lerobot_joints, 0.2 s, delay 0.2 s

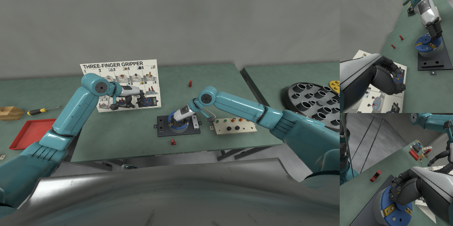R joints 44 37 -67 101 77 -60 -44, 363 -83 100, 0 -1 -100, -6 100 -1, 14, tips 15 34 124, 24 63 124, 6 62 124. L joints 31 29 -31 104 50 -75 -12, 466 138 172, 0 0 -100, -64 76 0, 30, tips 15 -24 124, 24 -70 125, 6 -69 125. Torso joints 458. Base. Camera 96 -6 650, 53 -4 -85, -8 -100 0
{"right_j1.pos": 44.3, "right_j2.pos": 37.3, "right_j3.pos": -67.2, "right_j4.pos": 100.7, "right_j5.pos": 77.0, "right_j6.pos": -59.7, "right_j7.pos": -44.2, "right_grip.pos": 14, "right_thumb_x.pos": 15.1, "right_thumb_y.pos": 33.6, "right_thumb_z.pos": 123.7, "right_index_x.pos": 24.0, "right_index_y.pos": 63.0, "right_index_z.pos": 124.5, "right_middle_x.pos": 5.9, "right_middle_y.pos": 61.6, "right_middle_z.pos": 124.1, "left_j1.pos": 30.9, "left_j2.pos": 29.2, "left_j3.pos": -31.3, "left_j4.pos": 104.2, "left_j5.pos": 49.5, "left_j6.pos": -75.3, "left_j7.pos": -12.3, "left_grip.pos": 32, "left_thumb_x.pos": 15.3, "left_thumb_y.pos": -24.1, "left_thumb_z.pos": 124.4, "left_index_x.pos": 23.9, "left_index_y.pos": -69.5, "left_index_z.pos": 125.3, "left_middle_x.pos": 6.4, "left_middle_y.pos": -69.2, "left_middle_z.pos": 125.0, "t1.pos": 457.8, "forward.pos": 0.0, "left.pos": 0.0, "turn_left.pos": 0.0}

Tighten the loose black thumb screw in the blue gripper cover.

{"right_j1.pos": 25.0, "right_j2.pos": 35.9, "right_j3.pos": -55.8, "right_j4.pos": 117.8, "right_j5.pos": 27.6, "right_j6.pos": -63.6, "right_j7.pos": 20.0, "right_grip.pos": 0, "right_thumb_x.pos": 16.8, "right_thumb_y.pos": 46.6, "right_thumb_z.pos": 119.7, "right_index_x.pos": 23.0, "right_index_y.pos": 56.7, "right_index_z.pos": 123.5, "right_middle_x.pos": 5.9, "right_middle_y.pos": 57.2, "right_middle_z.pos": 122.4, "left_j1.pos": 30.9, "left_j2.pos": 29.2, "left_j3.pos": -31.4, "left_j4.pos": 103.9, "left_j5.pos": 49.5, "left_j6.pos": -75.1, "left_j7.pos": -12.5, "left_grip.pos": 32, "left_thumb_x.pos": 15.3, "left_thumb_y.pos": -23.8, "left_thumb_z.pos": 124.4, "left_index_x.pos": 23.9, "left_index_y.pos": -69.8, "left_index_z.pos": 125.3, "left_middle_x.pos": 6.4, "left_middle_y.pos": -69.7, "left_middle_z.pos": 125.2, "t1.pos": 458.8, "forward.pos": 0.1, "left.pos": 0.1, "turn_left.pos": 0.0}
